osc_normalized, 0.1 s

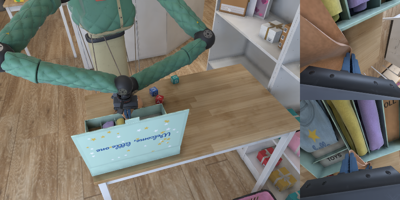R 702 -135 107, -6 2 -100, -36 -93 0, 3. L 542 -152 29, -33 -37 -87, -60 -63 50, 4. Base. Camera 1492 -335 962, -67 28 -68, 42 91 -4

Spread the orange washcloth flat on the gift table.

[0.000, 0.000, 0.000, 0.000, 0.000, 0.000, 0.99, -0.003, -0.003, -0.003, -0.002, 0.009, -0.003, 0.88, 0.000, 0.000, 0.000]
